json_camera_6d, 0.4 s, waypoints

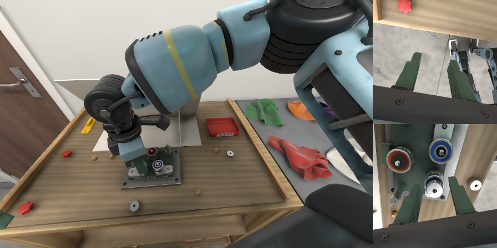R -133 111 381, 0 75 66, 47 58 -66, 41. L -352 172 235, 0 75 66, 100 0 1, 41. Base. Camera 1288, 0 -75 -66
{"right": {"position": [-0.133, 0.111, 0.381], "rotation": [0.884, -0.312, 0.348, 0.467, 0.584, -0.664], "gripper": 0.041}, "left": {"position": [-0.352, 0.172, 0.235], "rotation": [-0.008, -0.664, 0.748, 1.000, -0.002, 0.008], "gripper": 0.041}, "base": [0.000, 0.000, 0.000]}

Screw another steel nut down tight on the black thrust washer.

{"right": {"position": [-0.121, 0.087, 0.363], "rotation": [0.854, -0.346, 0.387, 0.520, 0.564, -0.642], "gripper": 0.041}, "left": {"position": [-0.309, 0.171, 0.250], "rotation": [-0.198, -0.651, 0.733, 0.980, -0.129, 0.150], "gripper": 0.041}, "base": [0.000, 0.000, 0.000]}
